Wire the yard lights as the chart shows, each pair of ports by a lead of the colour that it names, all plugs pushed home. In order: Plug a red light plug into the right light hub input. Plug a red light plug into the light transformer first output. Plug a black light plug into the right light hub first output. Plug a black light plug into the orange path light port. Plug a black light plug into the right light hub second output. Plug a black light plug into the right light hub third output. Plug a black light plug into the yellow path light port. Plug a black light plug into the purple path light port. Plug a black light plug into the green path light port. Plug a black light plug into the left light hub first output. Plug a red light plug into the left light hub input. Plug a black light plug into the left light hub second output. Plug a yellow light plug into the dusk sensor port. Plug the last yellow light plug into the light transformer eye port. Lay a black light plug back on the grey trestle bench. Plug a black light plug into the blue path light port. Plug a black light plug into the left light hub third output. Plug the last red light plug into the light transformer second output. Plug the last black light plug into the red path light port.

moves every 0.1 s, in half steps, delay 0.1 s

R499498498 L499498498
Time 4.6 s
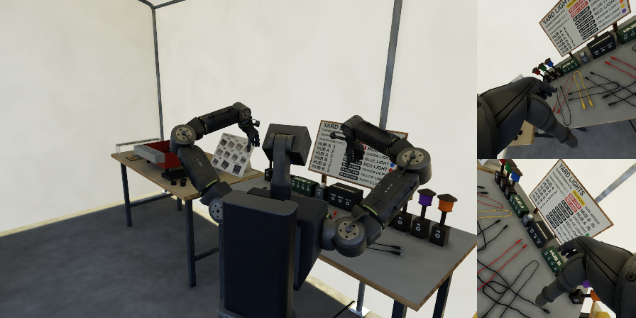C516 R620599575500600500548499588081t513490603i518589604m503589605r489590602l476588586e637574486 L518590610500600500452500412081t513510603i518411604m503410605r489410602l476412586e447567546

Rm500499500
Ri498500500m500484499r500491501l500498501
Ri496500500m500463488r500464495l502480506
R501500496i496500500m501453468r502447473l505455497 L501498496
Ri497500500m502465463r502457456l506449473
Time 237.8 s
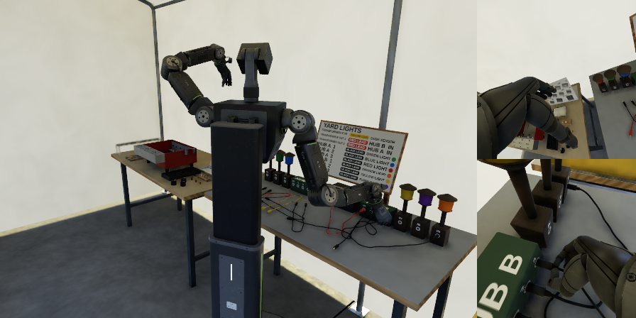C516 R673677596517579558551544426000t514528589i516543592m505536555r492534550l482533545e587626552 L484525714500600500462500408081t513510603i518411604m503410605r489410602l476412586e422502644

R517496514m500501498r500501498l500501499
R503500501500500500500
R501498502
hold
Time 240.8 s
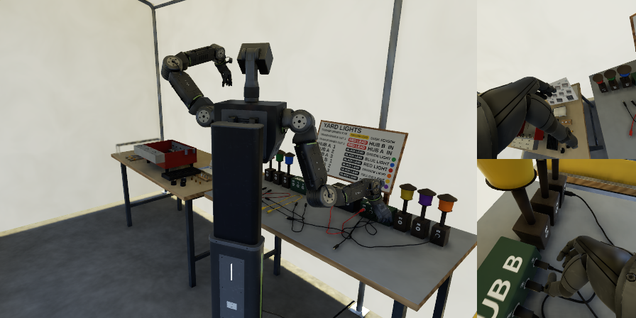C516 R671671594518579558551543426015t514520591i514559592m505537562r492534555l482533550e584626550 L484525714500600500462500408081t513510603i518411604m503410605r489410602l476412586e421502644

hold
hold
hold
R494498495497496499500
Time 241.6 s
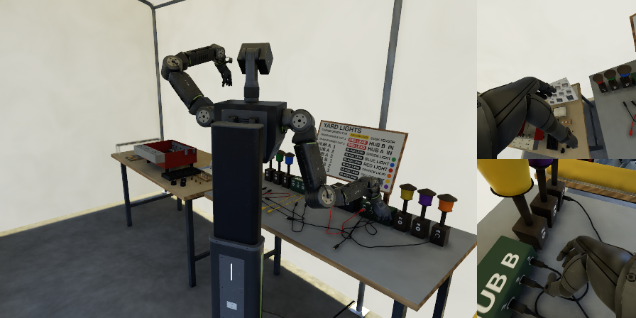C516 R667669592516581557558539428015t514520591i514559592m505537562r492534555l482533550e581625545 L484525714500600500462500408081t513510603i518411604m503410605r489410602l476412586e421502644

R466490473490470488500
R464492474489466487500
R466492473489466487500e474474437
R468492472491466486500
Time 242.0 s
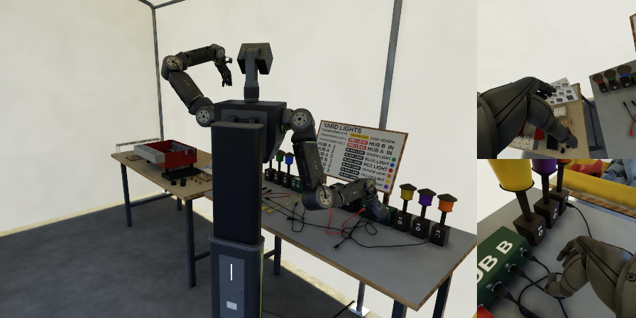C516 R662668588512583555571531437015t514520591i514559592m505537562r492534555l482533550e577623538 L484525714500600500462500408081t513510603i518411604m503410605r489410602l476412586e422502644

R470494472494464487500
R471496474494464487500
R471498476494464489500
R472500479497464490500
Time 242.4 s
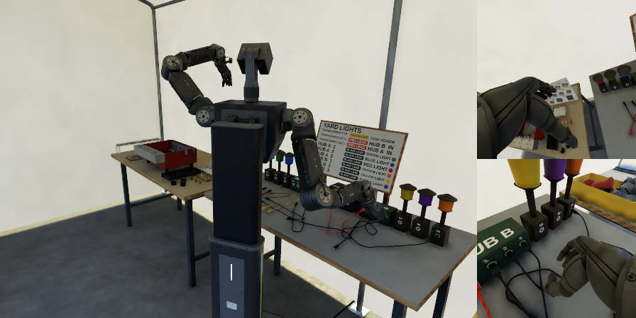C516 R657667583508585553585522452015t514520591i514559592m505537562r492534555l482533550e573618527 L484525714500600500462500408081t513510603i518411604m503410605r489410602l476412586e422502644

R473500481498462492500
R476498483498462492500
R478498482498462492500
R482498483499462492500
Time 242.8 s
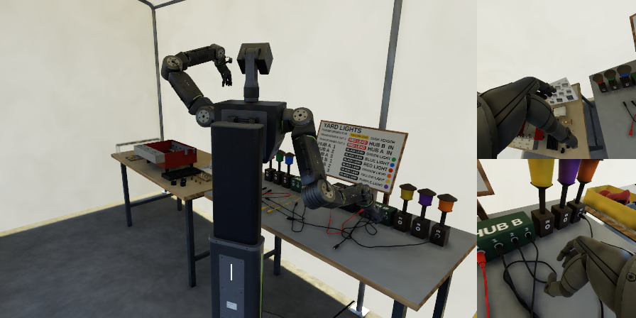C516 R652667580500586552595516472015t514520591i514559592m505537562r492534555l482533550e572611518 L484525714500600500462500408081t513510603i518411604m503410605r489410602l476412586e422502644

R485500480499462492500e532438450
R486500481499462492500e539432452
R484500482500462494500e546430458
R484498484500462494500e550428465
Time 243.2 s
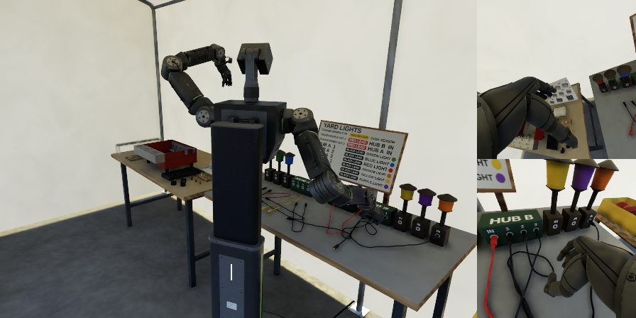C516 R649667577493586550599511495015t514520591i514559592m505537562r492534555l482533550e577601510 L484525714500600500462500408081t513510603i518411604m503410605r489410602l476412586e422503644

R484498484500462494500e558424471
R485498486503462495500e564424478
R485500486503462495500e550442486
R485500486501462496500e527466493
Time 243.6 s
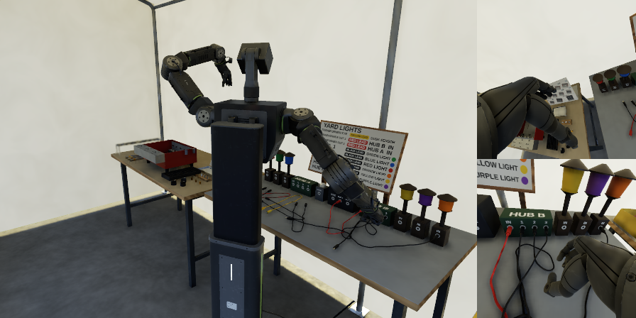C516 R646667575484586548598508518015t514520591i514559592m505537562r492534555l482533550e586588504 L484525714500600500462500408081t513510603i518411604m503410605r489410602l476412586e422502644

R485500486500464494500e508486498
R486498488503462495500e494504500
R486498490503462495500e473528502
R487496492505460494500e459546509
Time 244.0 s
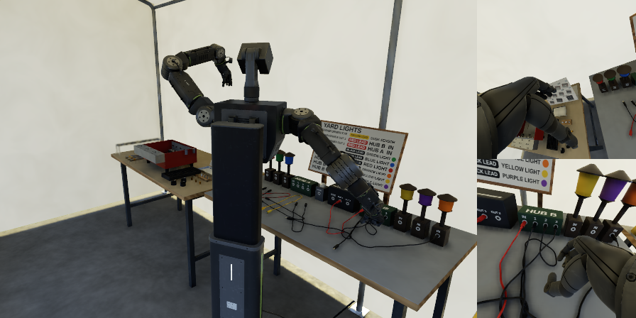C516 R643667572477587544592505540015t514520591i514559592m505537562r492534555l482533550e589584503 L484525714500600500462500408081t513510603i518411604m503410605r489410602l476412586e422502644

R487496492505460494500e454554514
R486496488503460497500e464550520
R486498488503462497500e477544520
R486500488502462499500e493530517
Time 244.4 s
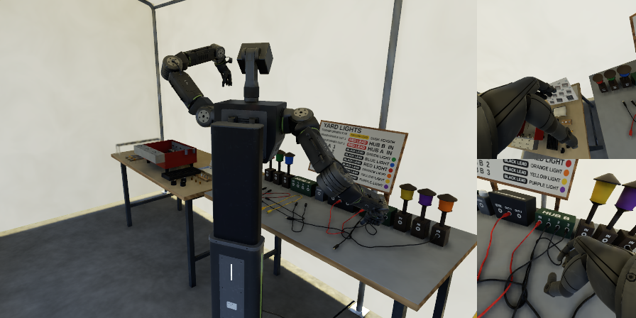C516 R641667570469587539580501560015t514520591i514559592m505537562r492534555l482533550e582592505 L484525714500600500462500408081t513510603i518411604m503410605r489410602l476412586e422502644

R486502488502462499500e508518512
R486500488502460499500
R486500488502460499500
R486500488502462499500
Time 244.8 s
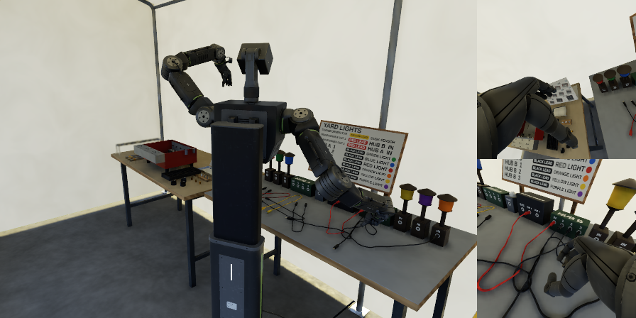C516 R638667568461586532564500577015t514520591i514559592m505537562r492534555l482533550e582596508 L484525714500600500462500408081t513510603i518411604m503410605r489410602l476412586e422503644

R484500488500462500500
R482498489500462500500
R482498489500460500500
R482500489500462500500
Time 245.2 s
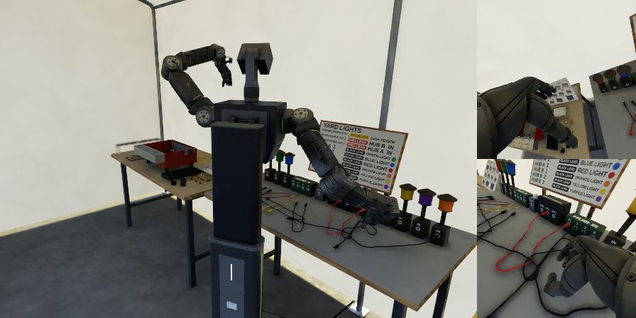C516 R635667565455587523544499590015t514520591i514559592m505537562r492534555l482533550e586596509 L484525714500600500462500408081t513510603i518411604m503410605r489410602l476412586e422503644

R482504489498462501500
R480506490499462503500
R479508488501460502500e538486509
R480506490501460502500e538484509
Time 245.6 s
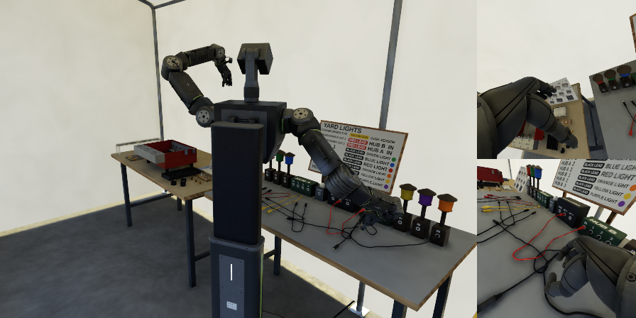C516 R631668563450586510519499598015t514520591i514559592m505537562r492534555l482533550e592595511 L484525714500600500462500408081t513510603i518411604m503410605r489410602l476412586e422503644

R480508490500462500500e538486509
R479508492498462501500e537486511
R479508492499462503500e541480510
R477508493499462503500e546474513
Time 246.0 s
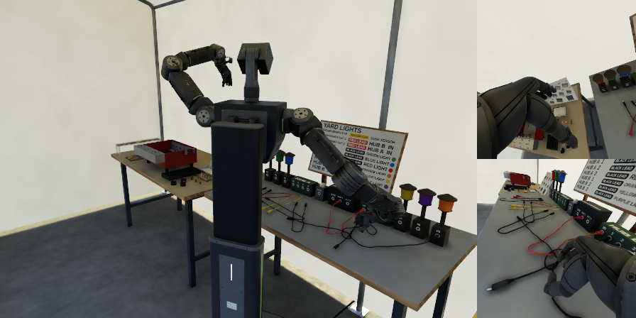C516 R628669561449586498496500600015t514520591i514559592m505537562r492534555l482533550e599592512 L485525714500600500462500408081t513510603i518411604m503410605r489410602l476412586e422502644

R477510493501462502500e546474513
R477510493501462502500e540480515
R475510493501460502500e539484517
R473510494499460503500e540482519
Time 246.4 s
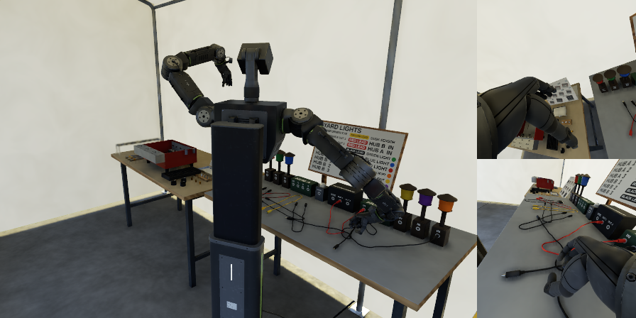C516 R624671560449585488476499597015t514520591i514559592m505537562r492534555l482533550e605589514 L485525714500600500462500408081t513510603i518411604m503410605r489410602l476412586e422502644

R471510494499462503500e540480521
R473512494499462503500e541480525
R473512494499462503500e543480529
R473514496498462501500e541482531
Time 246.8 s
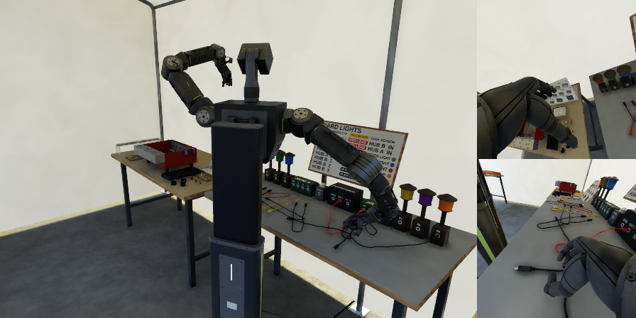C516 R619674558453585474451499587015t514520591i514559592m505537562r492534555l482533550e613586519 L485525714500600500462500408081t513510603i518411604m503410605r489410602l476412586e422502644

R473512494498462501500e539484530
R475512495500466500500e534486529
R477510495501472502500e532488528
R484506495501478502500
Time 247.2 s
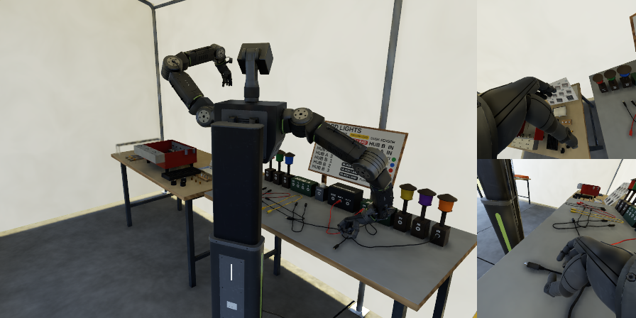C516 R615676557459584465434500575015t514520591i514559592m505537562r492534555l482533550e620583524 L485525714500600500462500408081t513510603i518411604m503410605r489410602l476412586e422502644

R488504495498484501500
hold
R495500497500496500500
hold
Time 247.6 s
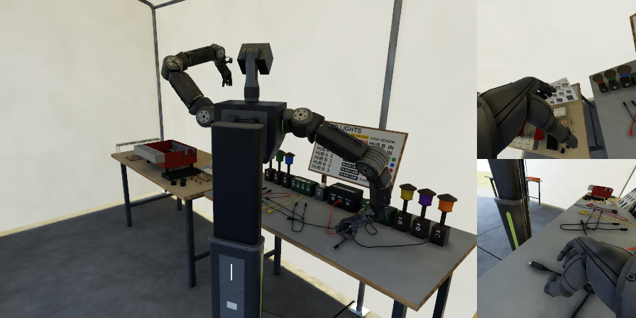C516 R614677557462584461429500570015t514520591i514559592m505537562r492534555l482533550e621583526 L485525714500600500462500408081t513510603i518411604m503410605r489410602l476412586e422503644

hold
hold
R492500496
R485502492
R475504487500498500500
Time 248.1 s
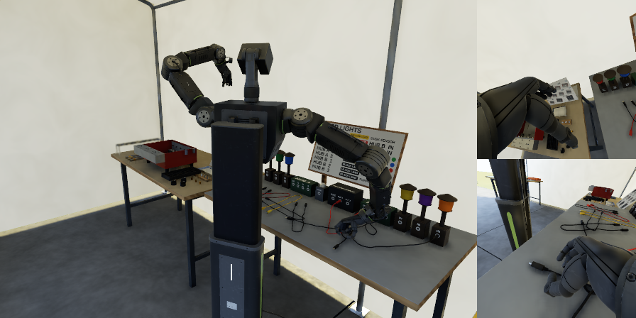C516 R613677556462584461428499570015t514520591i514559592m505537562r492534555l482533550e621582525 L485525714500600500462500408081t513510603i518411604m503410605r489410602l476412586e422503644

R468508485
R462516480500496500500
R460522479
R465530484
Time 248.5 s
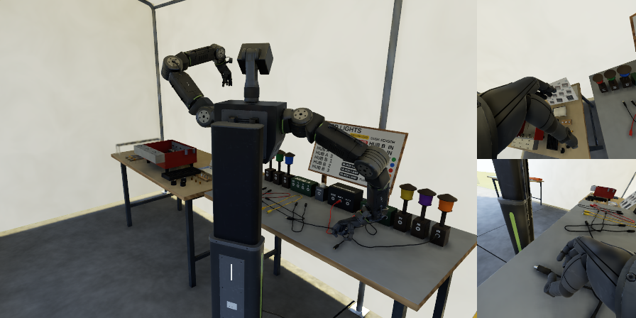C516 R608679553462584461427499568015t514520591i514559592m505537562r492534555l482533550e619583524 L485525714500600500462500408081t513510603i518411604m503410605r489410602l476412586e422503644

R476532489
R487530493
R494524495
R499514496
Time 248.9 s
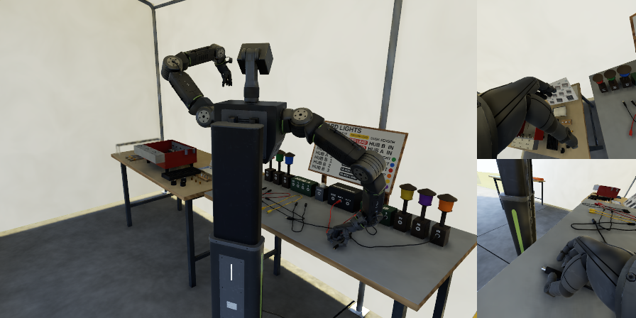C516 R604684552462584460427499568015t514520591i514559592m505537562r492534555l482533550e617587523 L485525714500600500462500408081t513510603i518411604m503410605r489410602l476412586e422503644

hold
hold
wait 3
R497502499
hold
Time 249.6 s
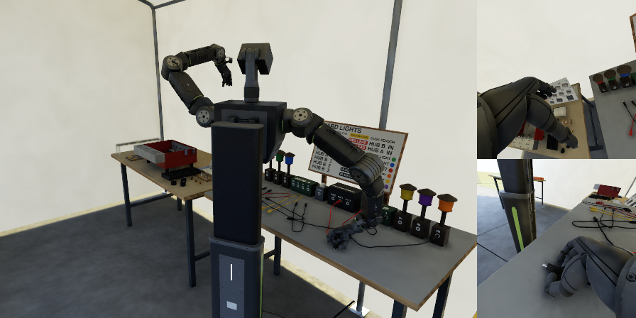C516 R604686551462584460427499568015t514520591i514559592m505537562r492534555l482533550e616589524 L485525714500600500462500408081t513510603i518411604m503410605r489410602l476412586e422503644

hold
R500502500
Rt500505500i500495500
hold
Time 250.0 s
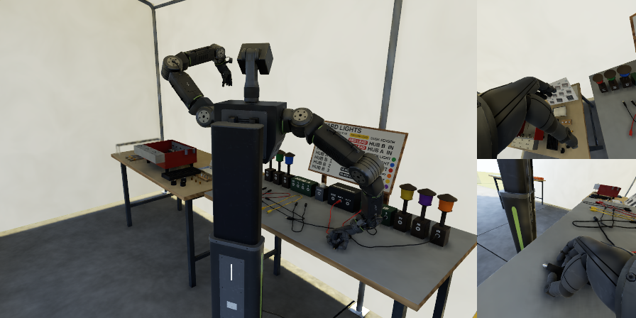C516 R604686551462584460427499568015t514520591i514559592m505537562r492534555l482533550e616589524 L485525714500600500462500408081t513510603i518411604m503410605r489410602l476412586e422503644

Ri501495500
Ri501495500
Ri501495500
Rt500502500i500495500
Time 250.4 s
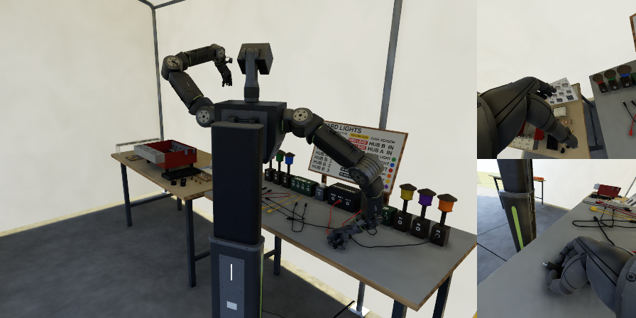C516 R604686551462584460427499568008t515525591i515553592m505537562r492534555l482533550e615589524 L485525714500600500462500408081t513510603i518411604m503410605r489410602l476412586e422503644

Rt500503500i500495500
Rt500503500i500495500
Rt500499499i500499499
Rt500503497i501496497m500500499r500500499l500500499
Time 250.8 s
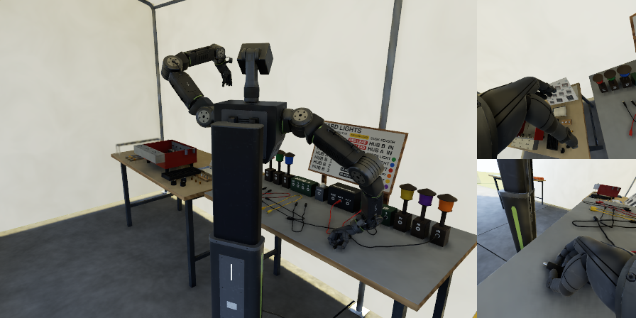C516 R604686551462584460427499568004t515526591i515548592m505537562r492534555l482533550e616589524 L485525714500600500462500408081t513510603i518411604m503410605r489410602l476412586e422503644

Rt501508496i502492495m500500497r500500497l500500498
Rt501511495i502489494l501500498
R499502498m500500497l501501498
Rt501511495m500500497r500500498l501501498
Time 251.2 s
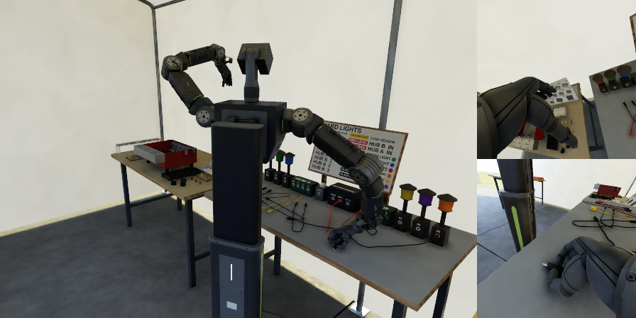C516 R604686551462584460427499568003t515527590i518547591m505537560r492534553l482533548e615589524 L485525714500600500462500408081t513510603i518411604m503410605r489410602l476412586e422503644

R497502499t501508497i499492496r500500498l500500498
Rt501507497i498493497m500500497r500500498l500500498
Ri498494497r500500498l500500498
R499502498t501508497i499493496m500500498r500500498
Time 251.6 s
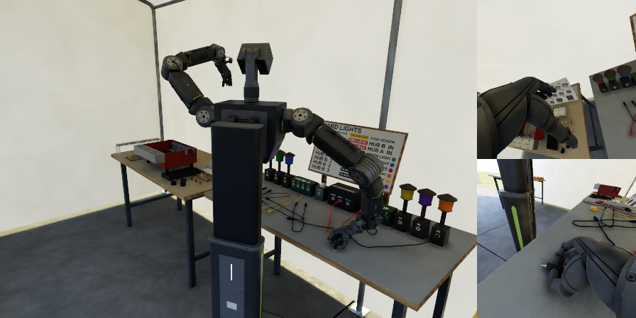C516 R604686551462584460427499568003t514527590i518547592m505537557r492534551l482533546e615589524 L484525714500600500462500408081t513510603i518411604m503410605r489410602l476412586e422503644

Rt501509496i500492495m500500498r500500498l500501498
Rt501510496i501491495m500500498r500501498
Rt501511495i502490494
Rt501512495i502489494m500501499l500501499
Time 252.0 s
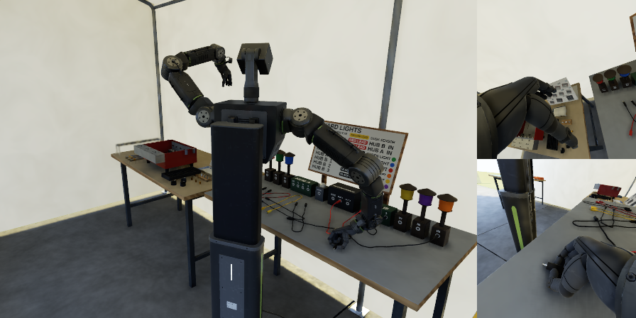C516 R604686551462584460427499568002t515527590i516547592m505537554r492534548l482534543e615590524 L484525714500600500462500408081t513510603i518411604m503410605r489410602l476412586e422503644

Rr500501499
hold
hold
R497492499
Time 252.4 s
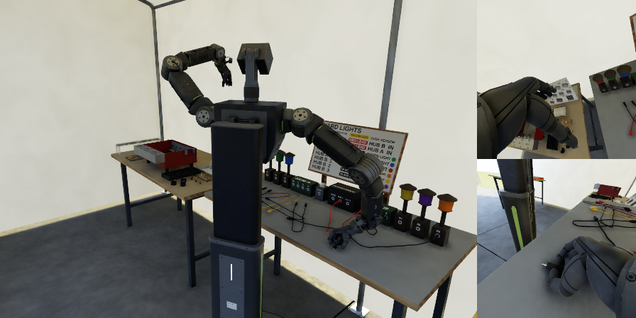C516 R604686551462584460427499568003t515527590i517547592m505538553r492535547l482535543e615590524 L484525714500600500462500408081t513510603i518411604m503410605r489410602l476412586e422503644

R497480499
R497466499
R499456498500502500500
R506454500500510500500
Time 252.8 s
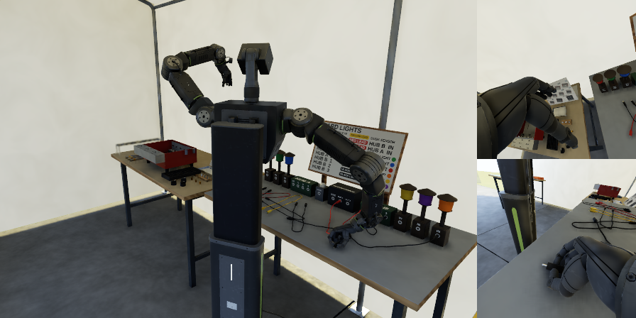C516 R604684551463584460427500568003t514527590i517547592m505538553r492535547l482535543e616587523 L485525714500600500462500408081t513510603i518411604m503410605r489410602l476412586e422503644

R513458502500520500500
R520466504500528500500
R522474504500532500500
R522482504502534499500
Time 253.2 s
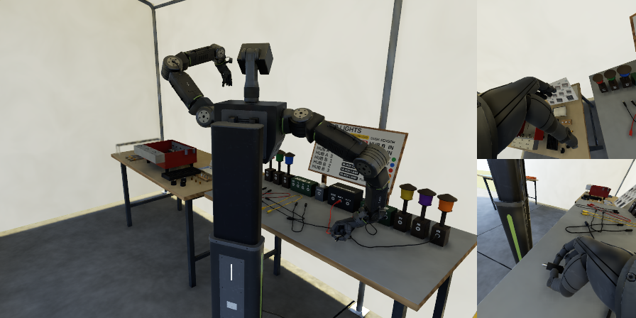C516 R607676552459584465436500577002t514528590i517547592m505538553r492535547l482535543e617579519 L485525714500600500462500408081t513510603i518411604m503410605r489410602l476412586e422503644

R522486504502534499500
R522488504500534500500
R522490504500532500500
R520492504500532500500e470510478
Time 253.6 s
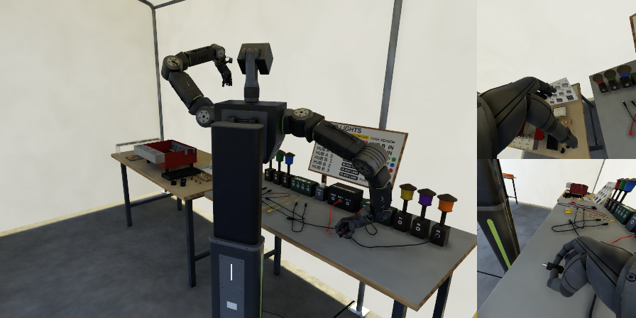C516 R610673553453584474450500587002t514528590i517547592m505538553r492535547l482535543e615578516 L485525714500600500462500408081t513510603i518411604m503410605r489410602l476412586e422503644

R520494504502532499500e461518475
R520494504502532499500t503511494i501488492r499501500e457522476
R521494502500532500500e462518479
R522494504500532500500e463518482
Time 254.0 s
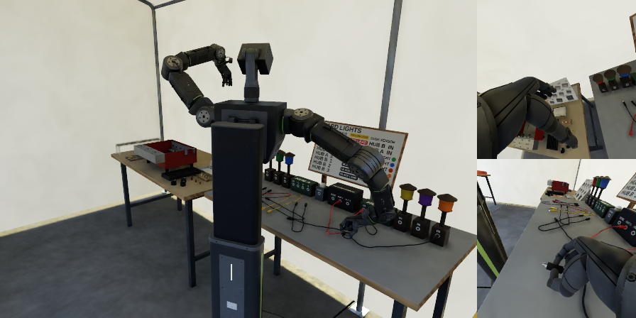C516 R614672555449584485471499596003t515527590i517547592m505538553r492536547l482535543e607581512 L485525714500600500462500408081t513510603i518411604m503410605r489410602l476412586e422502644

R522496504499534498500t502508497i501491495e459520484
R522496504499534498500e455524483
R520496502499534498500e455524485
R520496504500532500500e460522487
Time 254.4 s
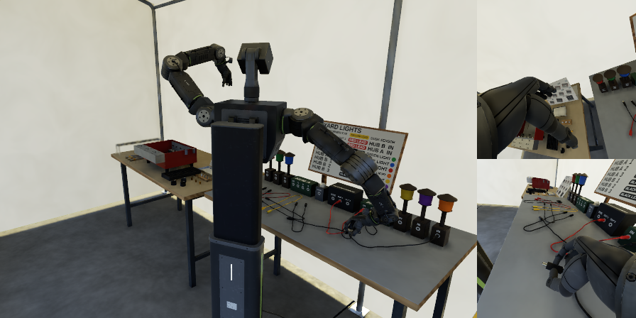C516 R618671555447585494488500599003t515527591i518547592m505538553r491536547l482535543e602583510 L485525714500600500462500408081t513510603i518411604m503410605r489410602l476412586e422502644

R520496504502532499500e462520491
R520496504502532499500e460524492
R520496504500532500500e456526493
R520496502500532500500e456526495
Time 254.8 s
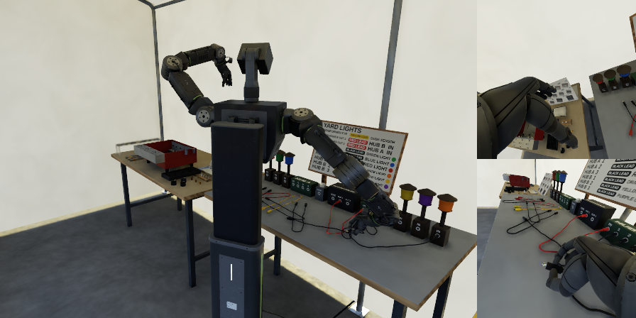C516 R622671557447585506510499600003t515527591i518547592m505538553r491536547l482535543e593589507 L485525714500600500462500408081t513510603i518411604m503410605r489410602l476412586e422503644

R522496504500532500500e461522497
R521498502500534500500e464522499
R520500504500534500500e461526502
R520500504499532498500e457530503
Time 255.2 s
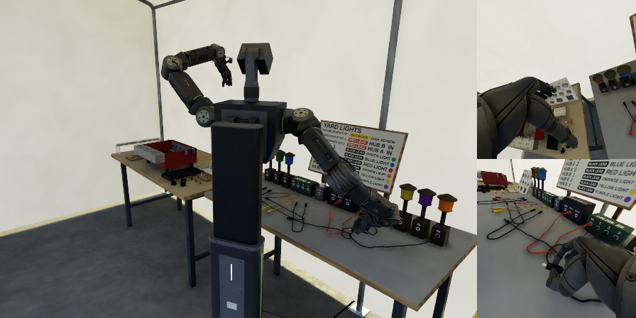C516 R626670558449585515527499596003t515527591i518547592m505538553r491536547l482535543e589592507 L484525714500600500462500408081t513510603i518411604m503410605r489410602l476412586e422502644

R518500505499532498500e456530506
R518498505500532500500
R518498503500534500500
R520498502500534500500t502509496
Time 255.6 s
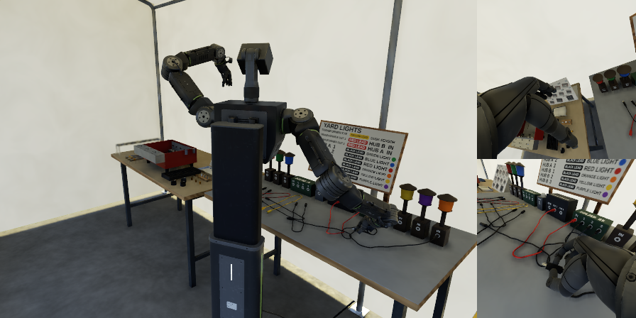C516 R629670559453585524545500589003t515527591i518547592m505538553r491536547l482535543e582597508 L484525714500600500462500408081t513510603i518411604m503410605r489410602l476412586e422503644

R519498500500532500500
R520500502502532499500
R520500502501532497500
R520500502499532498500
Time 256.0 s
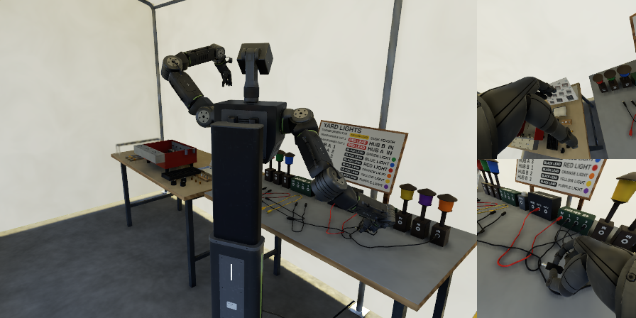C516 R633670559458585533562500578003t515527591i518547592m505538553r491536547l482535543e578598508 L484525714500600500462500408081t513510603i518411604m503410605r489410602l476412586e422503644

R520498502500532500500
R520500504500534500500
R521500506500534500500
R521500506500534500500
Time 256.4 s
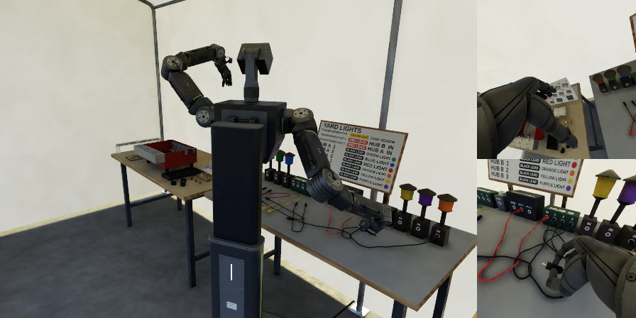C516 R637670560466585541576500565003t515527591i518547592m505538553r491536547l482535543e574598507 L484525714500600500462500408081t513510603i518411604m503410605r489410602l476412586e422503644

R520498504499532498500e496488493
R520498504499532498500e499484490
R521498506499532498500t503509496e503484491
R523498507502532499500e504490492
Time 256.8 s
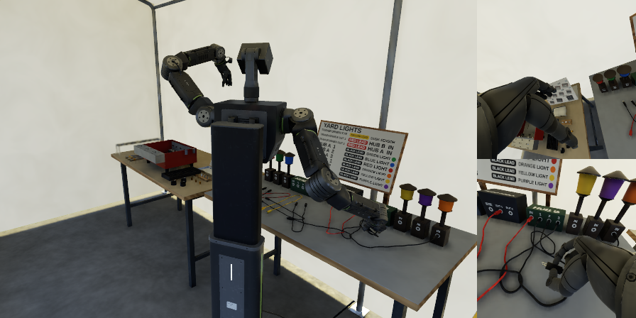C516 R641670562475585546588500548003t516527591i518547592m505538553r491536547l482535543e573597506 L484525714500600500462500408081t513510603i518411604m503410605r489410602l476412586e422502644

R523498507502532499500
R525500507500534500500
R525500507498534501500
R523500507500534500500t500506497i498494496e538468488
